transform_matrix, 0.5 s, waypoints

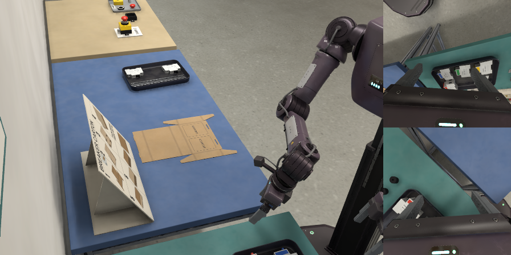R 565 -68 130, 18 -33 -93, -87 -49 0, 106. L 434 197 163, 22 -24 -95, 68 74 -3, 107. Base. Camera 1259 439 1029, -51 -62 -59, -79 62 4
right matrix: 0.450 -0.874 0.183 0.565 -0.809 -0.486 -0.331 -0.068 0.378 0.001 -0.926 0.130; gripper: 0.106
left matrix: -0.703 0.676 0.220 0.434 0.634 0.736 -0.237 0.197 -0.322 -0.027 -0.946 0.163; gripper: 0.107
base: 0.000 0.000 0.000

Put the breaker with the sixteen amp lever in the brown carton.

right matrix: 0.450 -0.874 0.183 0.566 -0.809 -0.486 -0.330 -0.069 0.378 0.000 -0.926 0.129
left matrix: -0.663 0.708 0.243 0.436 0.664 0.706 -0.244 0.197 -0.345 0.000 -0.939 0.163; gripper: 0.110
